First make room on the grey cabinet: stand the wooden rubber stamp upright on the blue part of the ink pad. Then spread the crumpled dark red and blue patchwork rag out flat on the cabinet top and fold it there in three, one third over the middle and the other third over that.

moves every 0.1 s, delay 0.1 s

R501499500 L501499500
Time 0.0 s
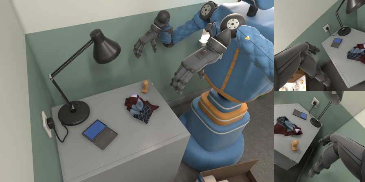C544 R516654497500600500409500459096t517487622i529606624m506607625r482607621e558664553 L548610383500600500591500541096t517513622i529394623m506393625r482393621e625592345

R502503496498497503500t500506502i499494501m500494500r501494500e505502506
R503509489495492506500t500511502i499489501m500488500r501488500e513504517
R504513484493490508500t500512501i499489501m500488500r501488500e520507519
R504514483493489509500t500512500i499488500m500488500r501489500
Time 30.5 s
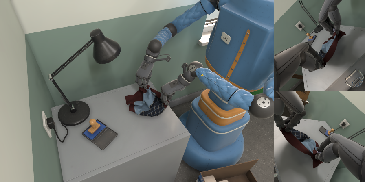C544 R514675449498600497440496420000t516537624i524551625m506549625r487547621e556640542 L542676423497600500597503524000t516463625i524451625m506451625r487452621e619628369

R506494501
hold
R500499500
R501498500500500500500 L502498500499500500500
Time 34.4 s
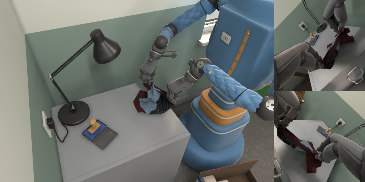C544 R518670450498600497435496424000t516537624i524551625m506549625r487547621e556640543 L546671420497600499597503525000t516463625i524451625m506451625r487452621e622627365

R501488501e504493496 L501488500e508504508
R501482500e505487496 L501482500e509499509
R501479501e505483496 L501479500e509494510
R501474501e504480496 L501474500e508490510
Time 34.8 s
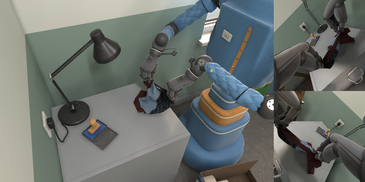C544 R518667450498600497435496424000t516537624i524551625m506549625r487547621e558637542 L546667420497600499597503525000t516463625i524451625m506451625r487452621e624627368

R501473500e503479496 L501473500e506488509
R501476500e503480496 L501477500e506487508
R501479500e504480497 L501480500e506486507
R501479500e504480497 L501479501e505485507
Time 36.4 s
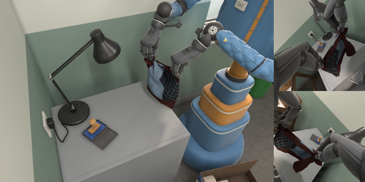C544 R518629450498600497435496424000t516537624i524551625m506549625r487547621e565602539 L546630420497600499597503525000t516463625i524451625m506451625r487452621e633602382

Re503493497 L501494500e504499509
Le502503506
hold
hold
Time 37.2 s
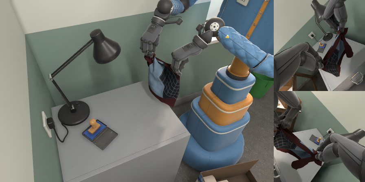C544 R518626450498600497435496424000t516537624i524551625m506549625r487547621e566598539 L546626420497600499597503525000t516463625i524451625m506451625r487452621e635601385

hold
hold
hold
hold
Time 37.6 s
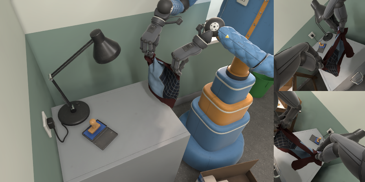C544 R518626450498600497435496424000t516537624i524551625m506549625r487547621e566598538 L546626420497600499597503525000t516463625i524451625m506451625r487452621e635601385

hold
hold
hold
hold
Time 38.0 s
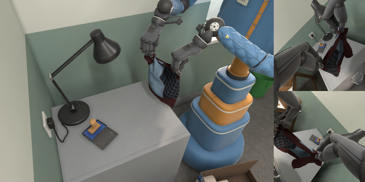C544 R518626450498600497435496424000t516537624i524551625m506549625r487547621e566598538 L546626420497600499597503525000t516463625i524451625m506451625r487452621e635601385

hold
hold
hold
hold
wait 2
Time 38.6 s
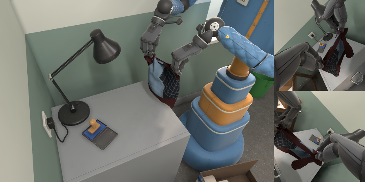C544 R518626450498600497435496424000t516537624i524551625m506549625r487547621e566598538 L546626420497600499597503525000t516463625i524451625m506451625r487452621e635601385

hold
hold
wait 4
R517498503500503500500 L514499497
R533498505500506500500 L526499495
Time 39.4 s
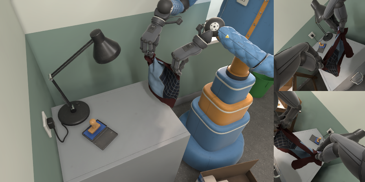C544 R518625450498600497434496425000t516537624i524551625m506549625r487547621e566598538 L547626420497600499597503525000t516463625i524451625m506451625r487452621e635601385

R539498506501507500500 L531498494500499500500
R538499506501506500500 L530498494
R537499505500506500500 L529499494500499500500
R537499505500507500500 L529500493
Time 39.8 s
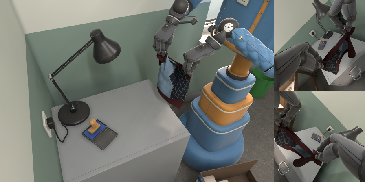C544 R535625453497600497427496432000t516537624i524551625m506549625r487547621e573604542 L560625418496600499597504526000t516463625i524451625m506451625r487452621e644603381

R537499506501507500500 L529499493500499500500
R538499506501507500500 L529499494500499500500
R537499506501506500500 L530499494
R534499506500506500500 L528499494500499500500e521497488
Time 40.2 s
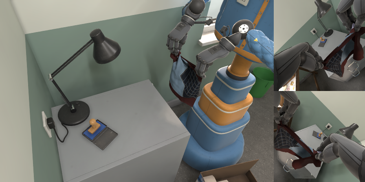C544 R549625455497600498421496439000t516537624i524551625m506549625r487547621e581609543 L571626416496600499596504527000t516463625i524451625m506451625r487452621e655604377

R521499504 L517499496
R507500502501501500500
hold
hold
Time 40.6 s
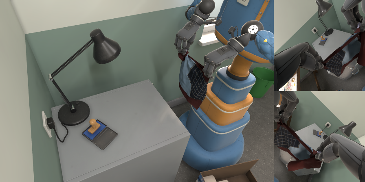C544 R559625456497600498417496444000t516537624i524551625m506549625r487547621e586612542 L578626414496600499596504528000t516463625i524451625m506451625r487452621e661604373

hold
hold
hold
hold
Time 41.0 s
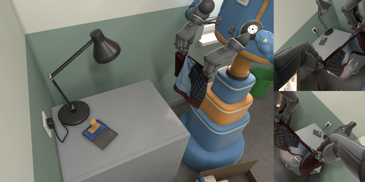C544 R559625456497600498417496444000t516537624i524551625m506549625r487547621e586612542 L578626414496600499596504528000t516463625i524451625m506451625r487452621e661604373

hold
hold
hold
hold
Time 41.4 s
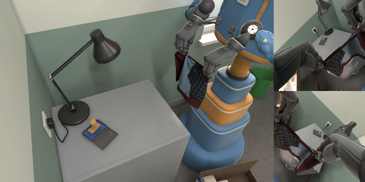C544 R559625456497600498417496444000t516537624i524551625m506549625r487547621e586612542 L578626414496600499596504528000t516463625i524451625m506451625r487452621e661604373

hold
hold
hold
hold
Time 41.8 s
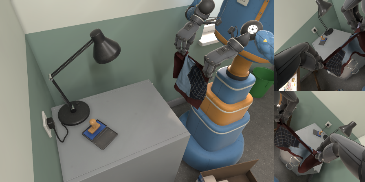C544 R559625456497600498417496444000t516537624i524551625m506549625r487547621e586612542 L578626414496600499596504528000t516463625i524451625m506451625r487452621e661604373

hold
hold
hold
hold
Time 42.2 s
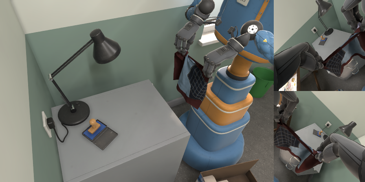C544 R559625456497600498417496444000t516537624i524551625m506549625r487547621e586612542 L578626414496600499596504528000t516463625i524451625m506451625r487452621e661604373

hold
hold
hold
hold
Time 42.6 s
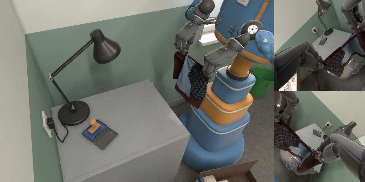C544 R559625456497600498417496444000t516537624i524551625m506549625r487547621e586612542 L578626414496600499596504528000t516463625i524451625m506451625r487452621e661604373

hold
hold
hold
hold
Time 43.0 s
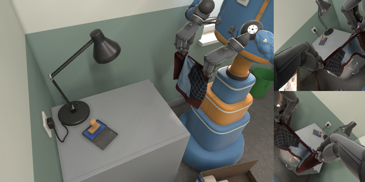C544 R559625456497600498417496444000t516537624i524551625m506549625r487547621e586612542 L578626414496600499596504528000t516463625i524451625m506451625r487452621e661604373

hold
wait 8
R499501501 L501501500
R499505501e504508498 L501506500e501511506
R500511501e507517496 L500512500e502520509
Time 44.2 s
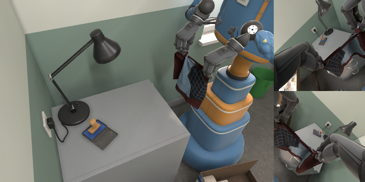C544 R559626456497600498417496444000t516537624i524551625m506549625r487547621e586612542 L578626414496600499596504528000t515463625i524451625m506451625r487452621e661604373

R500517502e508523496 L500517500e501526509
R499521501e508525497 L500521499e502528509
R499526501e509526498 L500525500e504529509
R499525501e508525498 L500524500e503527508
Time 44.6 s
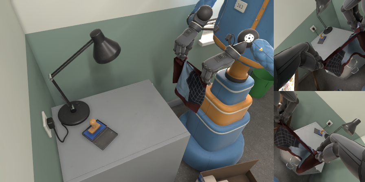C544 R559633456497600498417497444000t516537624i524551625m506549625r487547621e590622540 L578634414496600499596504528000t515463625i524451625m506451625r487452621e663614377

R499521502e505523498 L501520499e501525506
R499519502e503522498 L501519500500500499500e499524505
R499520502e503522497 L500520500e499524505
R499518501e502522497 L500518500e499524504
